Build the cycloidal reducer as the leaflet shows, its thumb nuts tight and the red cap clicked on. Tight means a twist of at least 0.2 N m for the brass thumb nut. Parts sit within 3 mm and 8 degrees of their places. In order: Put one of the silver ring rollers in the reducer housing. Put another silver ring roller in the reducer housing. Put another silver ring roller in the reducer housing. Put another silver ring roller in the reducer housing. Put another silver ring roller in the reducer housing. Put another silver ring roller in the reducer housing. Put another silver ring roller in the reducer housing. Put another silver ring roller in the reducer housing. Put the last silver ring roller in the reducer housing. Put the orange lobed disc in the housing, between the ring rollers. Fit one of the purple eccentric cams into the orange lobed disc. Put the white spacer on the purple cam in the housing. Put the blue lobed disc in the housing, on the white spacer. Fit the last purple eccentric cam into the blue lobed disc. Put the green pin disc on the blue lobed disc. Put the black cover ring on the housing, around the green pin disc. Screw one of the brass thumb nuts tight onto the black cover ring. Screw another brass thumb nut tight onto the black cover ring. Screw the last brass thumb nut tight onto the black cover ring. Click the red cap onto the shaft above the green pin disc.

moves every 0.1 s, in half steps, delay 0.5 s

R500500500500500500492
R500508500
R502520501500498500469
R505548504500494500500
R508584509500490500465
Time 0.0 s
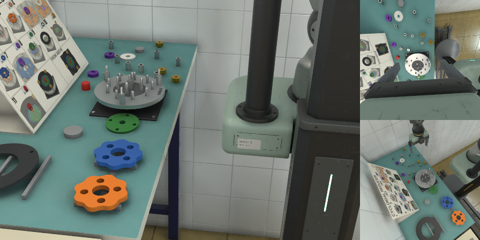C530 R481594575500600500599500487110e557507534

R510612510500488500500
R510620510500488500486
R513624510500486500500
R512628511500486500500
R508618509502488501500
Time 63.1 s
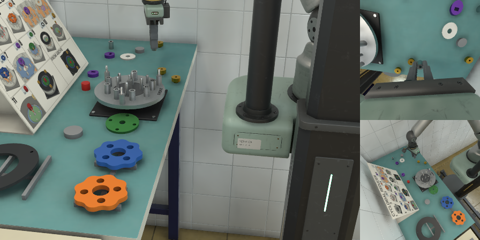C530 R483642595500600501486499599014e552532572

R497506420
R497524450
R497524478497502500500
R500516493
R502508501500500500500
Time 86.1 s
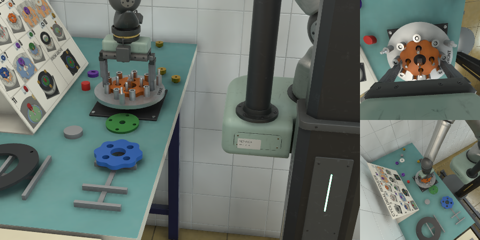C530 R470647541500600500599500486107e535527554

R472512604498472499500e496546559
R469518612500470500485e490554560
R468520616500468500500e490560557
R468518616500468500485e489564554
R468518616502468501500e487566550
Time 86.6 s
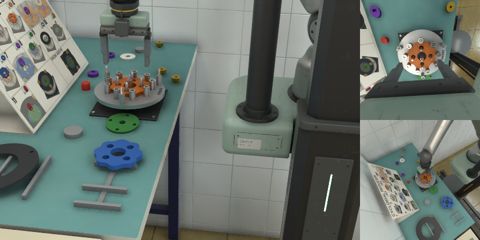C530 R468633546499600500600501492092e542522554

R466518615502466501496e482570544
R466518615502468501500e476576539
R468520616502468501500
R469522614502468501500
R468528609503470500500
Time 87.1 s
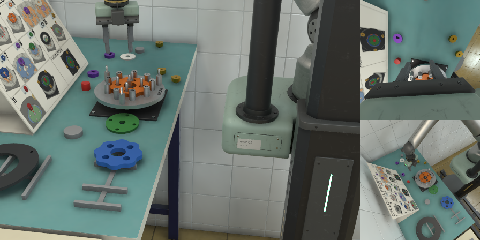C530 R460637577500600499598500520048e540538570

R475536584503476500500
R482542554502484501500
R490532527502492501500
R496518509
R499506502
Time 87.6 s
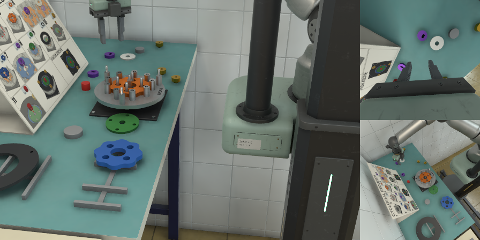C530 R451642609500600499587501549044e533559580

hold
hold
hold
hold
hold
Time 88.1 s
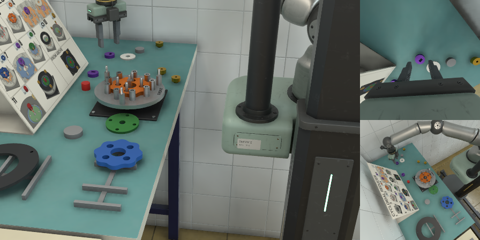C530 R447651622500600500580500560044e525575580

R500504500
R500508500500498500500
R500516500
R500524500
R500528500
R498526499
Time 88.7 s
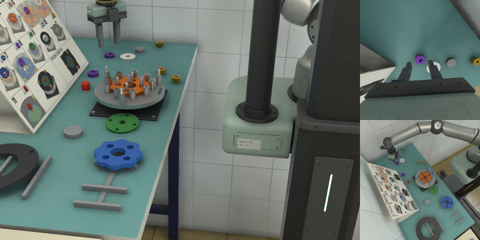C530 R447651622500600500580500560044e525575580

R498518499
R500510500500500500460
R500504500500500500460
R500502500500500500469
hold
